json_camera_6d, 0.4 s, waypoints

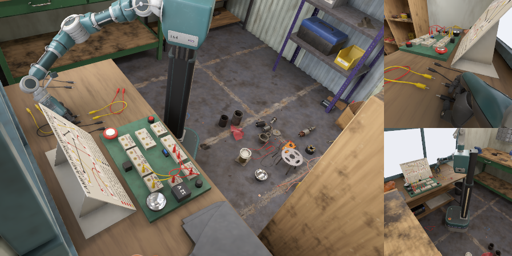R -545 -48 1301, 31 37 87, 57 66 -49, 9, tips 17 30 106, 18 64 108, 6 44 75, -10 40 66, -22 39 59. Base. Camera 1791, 14 -66 -74
{"arm": {"position": [-0.545, -0.048, 1.301], "rotation": [0.758, -0.652, 0.004, 0.572, 0.662, -0.485], "gripper": 0.009, "thumb": [0.017, 0.030, 0.106], "index": [0.018, 0.064, 0.108], "middle": [0.006, 0.044, 0.075], "ring": [-0.010, 0.040, 0.066], "little": [-0.022, 0.039, 0.059]}, "base": [0.000, 0.000, 0.000]}

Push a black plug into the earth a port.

{"arm": {"position": [-0.545, -0.047, 1.303], "rotation": [0.757, -0.654, 0.009, 0.575, 0.659, -0.485], "gripper": 0.009, "thumb": [0.017, 0.030, 0.107], "index": [0.017, 0.064, 0.108], "middle": [0.006, 0.044, 0.075], "ring": [-0.010, 0.040, 0.066], "little": [-0.021, 0.039, 0.058]}, "base": [0.000, 0.000, 0.000]}
